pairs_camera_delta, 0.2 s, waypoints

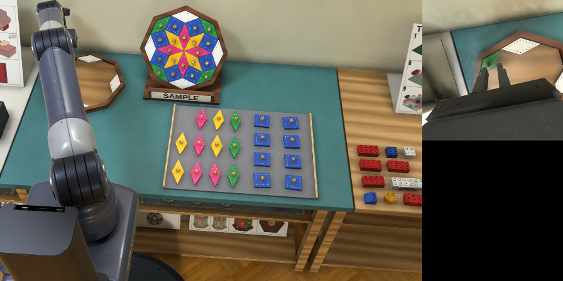R -505 -291 1769, -4 46 89, 99 -6 8, 22. Base. Camera 1296, 4 -61 -79

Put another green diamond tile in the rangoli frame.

position x=+29 y=+13 z=-25 rotation rx=-0.5 ry=+1.1 rz=+1.9 grip=+2 | base forward=+0 left=+0 turn_left=+0.0
